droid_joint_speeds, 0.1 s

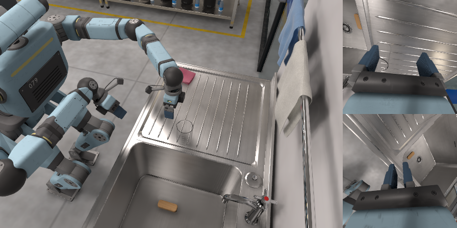R joints 98 33 -92 121 -121 81 27, 547 -79 1035, 61 11 -79, 74 -45 50, 17. L joints 96 8 -92 57 96 -92 49, 741 30 1021, 0 0 -100, 1 100 0, 92. Torso joints 217. Camera 945 -662 1831, -19 62 -76, 96 29 0

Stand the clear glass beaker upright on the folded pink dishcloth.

[0.00, 0.00, 0.00, 0.00, 0.00, 0.00, 0.00, 0.82, -0.03, -0.38, 0.02, -0.66, -0.03, -0.03, -0.28, 0.03, 0.000]
